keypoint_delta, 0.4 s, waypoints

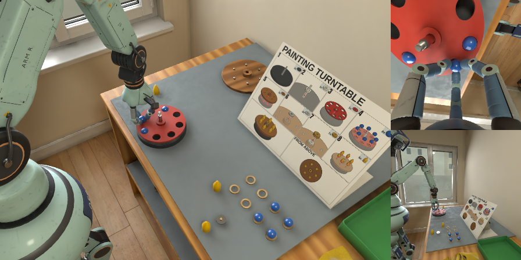R -189 784 728, 0 100 0, -97 0 -26, 19, tips 0 -18 147, 15 9 147, -14 8 146. Base. Camera 844, -1 76 65, 100 1 0

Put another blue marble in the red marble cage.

R501503501486500497515500505t500507497i492495496m508496496 B500500500
